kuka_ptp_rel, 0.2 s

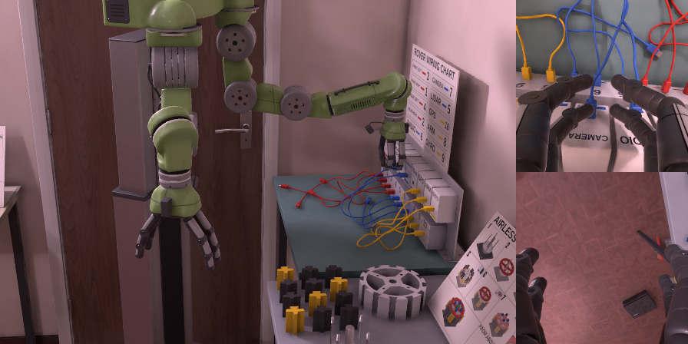R joints 63 5 87 24 111 158 44, 297 -617 297, 0 0 -100, 100 7 0, 126, tips 18 -74 147, 18 74 147, -18 74 147, -18 -74 147. L joints 18 5 65 37 51 -135 -27, 552 344 183, 2 0 -100, -50 87 -1, 17, tips 19 16 147, 18 -17 146, -18 -17 147, -18 17 146. Torso joints 824. Base. Camera 847 -1629 918, -33 87 -37, 93 36 1

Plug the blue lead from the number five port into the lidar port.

R: PTP_REL {A1 -0.09, A2 0.10, A3 -0.12, A4 0.00, A5 -0.02, A6 -0.02, A7 0.09}
L: PTP_REL {A1 1.95, A2 -2.02, A3 4.52, A4 -3.15, A5 3.15, A6 -2.95, A7 7.33}
L: GRIP(17.1)
